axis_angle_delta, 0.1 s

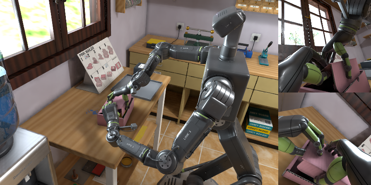R 521 49 922, 10 3 -99, 99 6 10, 82, tips 15 3 125, 21 99 125, 4 101 124, -13 95 121, -27 95 107. L 523 87 938, 23 -90 -36, -45 23 -86, 3, tips 14 -35 124, 21 -53 125, 5 -53 123, -12 -52 121, -28 -62 108. Base. Camera 141 1022 1644, 22 -83 -52, -96 -29 5

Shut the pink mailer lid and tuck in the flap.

right position: -0.1 -0.1 -0.7; rotation: -0.05 0.99 -0.15 1.5; gripper: 6.7; thumb: 0.0 0.7 0.0; index: 0.0 -0.6 0.1; middle: 0.0 -0.6 0.1; ring: 0.0 -0.2 0.0; little: 0.0 -0.1 0.0
left position: 0.0 -0.1 -0.1; rotation: 0.51 0.86 -0.01 0.4; gripper: 0.6; thumb: 0.0 0.2 0.0; index: 0.0 -0.3 0.0; middle: 0.0 -0.3 0.0; ring: 0.0 -0.3 0.0; little: 0.0 -0.3 0.0
base: 0.0 0.0 0.0
